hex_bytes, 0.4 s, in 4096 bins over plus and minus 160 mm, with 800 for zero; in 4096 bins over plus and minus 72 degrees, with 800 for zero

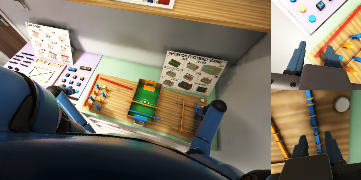R 447 841 235, 0 100 0, 96 0 -27, 36. L -433 714 371, -17 87 47, 94 0 35, 40. Base. Camera 909, 0 88 48, 100 0 0

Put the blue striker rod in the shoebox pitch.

8037FF9DB8027FA7F19E4800800800800800800929800800800
